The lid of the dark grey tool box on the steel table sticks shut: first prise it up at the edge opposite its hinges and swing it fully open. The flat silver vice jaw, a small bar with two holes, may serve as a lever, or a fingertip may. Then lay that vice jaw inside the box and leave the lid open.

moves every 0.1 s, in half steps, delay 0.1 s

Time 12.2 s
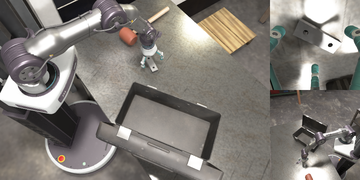C566 R518739401510599506540502408098t500444623i548528623m452528623e479637376

R504538501493500511500
R500530498
R499522498
R498510500500500500500
R498502500
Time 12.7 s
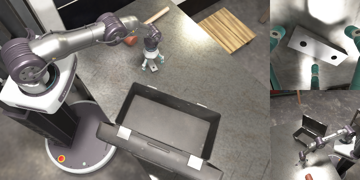C566 R518747401503600502540500408098t500444623i548528623m452528623e478654376

hold
Rt500508500i496498500m504498500
R499498498
hold
Rt500502500i496498500m504498500
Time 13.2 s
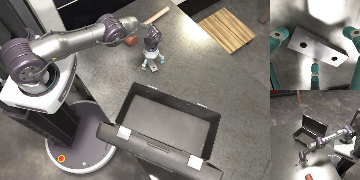C566 R519747401503600502540500408089t500450623i545526623m455526623e478655375

Ri496498500m504498500
Ri496498500m504498500
Rt500501500i496498500m504498500
Rt500503500i496498500m504498500
Ri496498500m504498500
Rt500503500i496498500m504498500
Rt500503500i496498500m504498500
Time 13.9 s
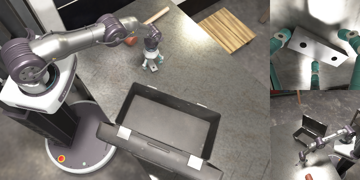C566 R519747401503600502540500408077t500454623i539522623m461522623e478655375

Rt500503500i496498500m504498500
Rt500499500i496498500m504498500
Rt500498500i496498500m504498500
Ri496497500m504497500
Ri496497500m504497500
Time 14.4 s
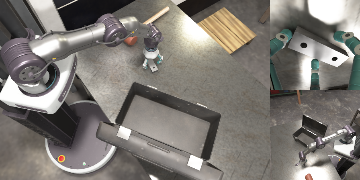C566 R519747401503600502540500408069t500454623i533519623m467519623e478655375

Ri496497500m504497500
Ri496497500m504497500
Ri496497500m504497500
Ri495497500m505497500
Ri495497500m505497500
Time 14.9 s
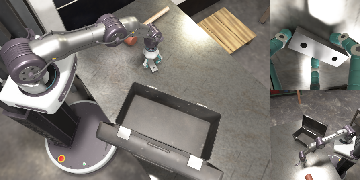C566 R519747401503600502540500408060t500453623i528516623m472516623e478655375

Ri495497500m505497500
Ri495497500m505497500
Ri495497500m505497500
Ri495497500m500500499
Ri498499500m499501500
Rt500510500i490494496m511494496
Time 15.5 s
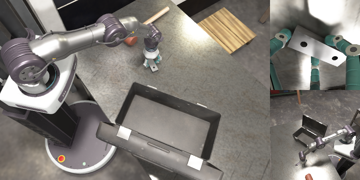C566 R519747401503600502540500408051t500453623i521512624m477513623e478655375

Rt500522497i477487487m525486487
Rt500534491i467481474m536479474
Rt500534489i464479469m537479470
Rt500530490
R499494498t500523492i464480469m537479469
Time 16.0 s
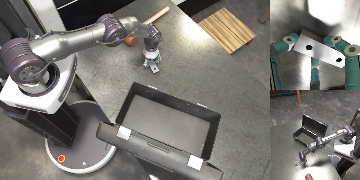C566 R519747401503600502540500408037t500468622i519511622m480512622e478656375

R499488498t500520493i464480469m537480469
R498480500i464480469m537480469
R496474499i463481469m538480469
R494468499i463481469m538481469
R496462499i463481469m538481469
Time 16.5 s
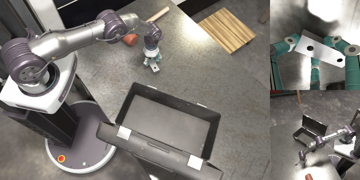C566 R518743401503600502540500408037t500468622i519511622m480511622e479651376

R498462500i463482469m538482469
R498468500i462482469m539482469
R498480500i462482468m539483468
Ri462483468m539483468
R499496498i462483469m539483468
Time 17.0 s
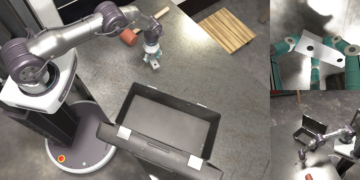C566 R518736402503600502540500408037t500468622i519511622m480511622e479643376

Rt500519493i462484469m539483468
R499494498500500498500t500519494i462484469m540484468
R499476494504502493500i462484469m540484468
R501454486507502487500t500518494i462484469m540484468
R505442470513506481500i462484469m540484468
R508440452517510471500i461484469m540485468
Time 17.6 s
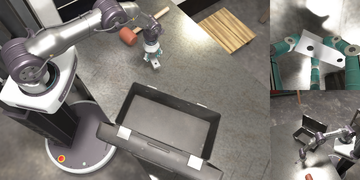C566 R519732401508600505539501408037t500468622i519511622m480511622e479635376

R512444433519514464500t500517495i462485470m540485468
R518446418520518460500i462485470m540485468
R522448404521522456500i462485470m540485468
R521448396520524453500t500516495i462486470m540485468
R523446390515526456500i461486470m540486468
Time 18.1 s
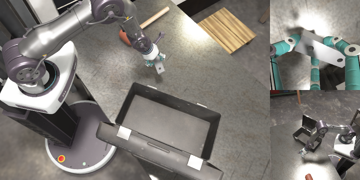C566 R524717384542589518527507404037t500468622i519511622m480511622e479613364

R523446388511528466500t500515495i461486470m540486468
R523464382503532495500t500514496i461486471m540487469
R524486376497534522500i461487471m540487470
R524500376494532540500i461486469m540488470
R524508378496530549500t500513496i460486469m540488470
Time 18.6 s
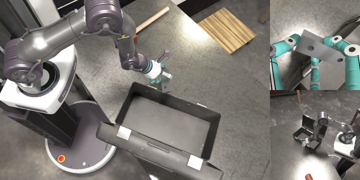C566 R530706355559580510501511401037t500469622i519511622m480511622e481605347

R525514381498530551500i460487469m540488470
R525524381500528551500t500512497i460487469m540488470
R522544386503526548500i461487470m540488470
R519566398504522542500t500511497i461488470m541489470
R511586429503516530500i460488470m541488470
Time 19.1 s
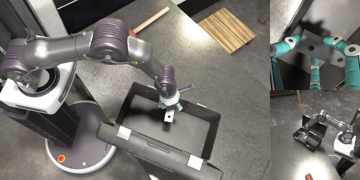C566 R536713325519598498472504404037t500469622i519511622m480511622e486616330

R504596460502508517500i460489470m541488469
R498594481501504506500i461489471m541488469
R498584491500502502500i461490471m541488469
R499568498i460490471m541488469
R496552499i460490471m541488469
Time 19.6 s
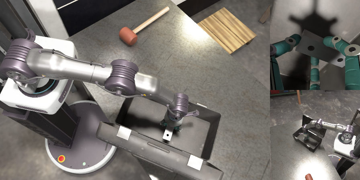C566 R538737315503600499464500407037t500469622i519511622m480511622e490647323

R496536499i460490471m541488469
R498524500i460490471m540488469
Rt500510497i460490471m540488469
R498502500i460490471m540488470
Ri460490471m540488470
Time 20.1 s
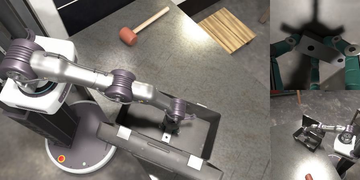C566 R538746315503600499464500407037t500469622i519511622m480511622e488659324

Ri460490471m540488470
Rt500508498i466489478m534488478
Rt500503500i488496496m512496496
Rt500499500i501500500m499500500
Rt500497500i502501500m498501500
Rt500495500i504502500m496502500
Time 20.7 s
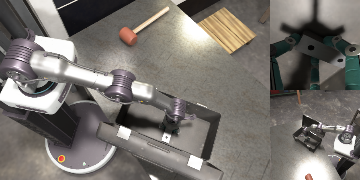C566 R538746315503600499464500407039t500468622i520512623m479512623e488659324

Rt500483501i519511500m482511500
Rt500487501i522513499m479512500
Rt500493501i516509500m485509500
Ri506503500m494503500
hold
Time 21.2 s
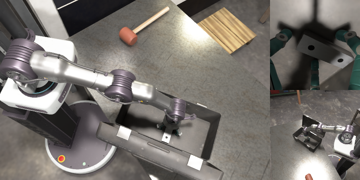C566 R538746315503600499464500407077t500454623i539523623m461522623e488659324

R499496498t500501500m501499500
R499482498
R498466500
R498448500500500498500
R498432500499500496500
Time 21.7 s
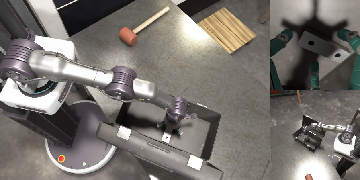C566 R538742315503600499464501407076t500455623i539523623m461523623e489654323

R498412500499500494500
R500398500499500489500
R500388498497500479500
R501382496495500470500
R505386497494500459500
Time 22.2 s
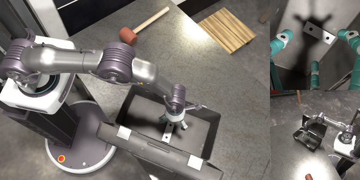C566 R539716315517598497464503407076t500455623i539523623m461522623e488625324

R508394500491500452500
R511410499490500448500
R511428497490500448500
R510444494491500454500
R508456494493500461500
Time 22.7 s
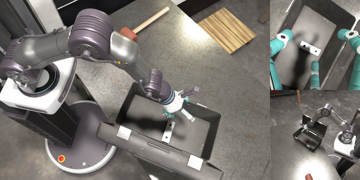C566 R543691314559580489468511406076t500455623i539523623m461522623e477600326

R507466496494500468500
R505476495496500474500
R501488496498500485500
R499496498
hold
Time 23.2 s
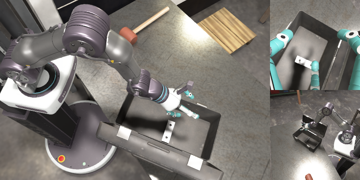C566 R545684314575565486471514406076t500455623i539523623m461522623e475597326

hold
hold
hold
R497500497
hold
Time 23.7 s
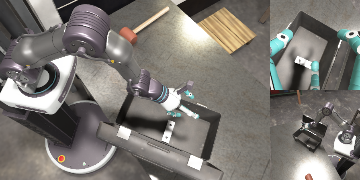C566 R545684314575565486471514406076t500455623i539523623m461522623e475597326

hold
hold
hold
hold
hold
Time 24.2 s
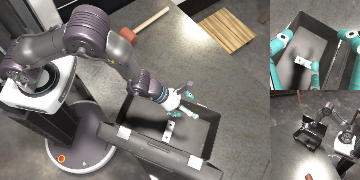C566 R545684314575565486471514406076t500455623i539523623m461522623e475597326

done
